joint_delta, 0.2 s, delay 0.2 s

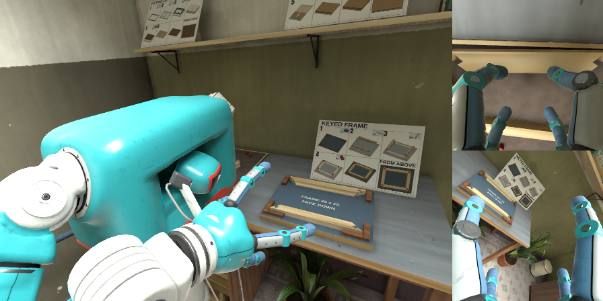R joints 25 46 -6 140 95 -58 73, 329 -109 388, 19 95 -24, 98 -17 7, 126, tips 0 -73 123, 72 0 123, 0 72 123, -72 0 123. L joints -52 8 94 86 -131 102 33, -332 587 77, 0 -1 -100, -72 69 0, 68, tips 0 41 124, 41 0 123, 0 -41 123, -41 0 123. Torso joints 574. Base. Camera 448 -380 620, -49 78 -39, 86 51 -8

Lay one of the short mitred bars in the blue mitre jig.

R500500500499500500500500 L499508492420499445451501i500500500m500500500r500500500 B500500500
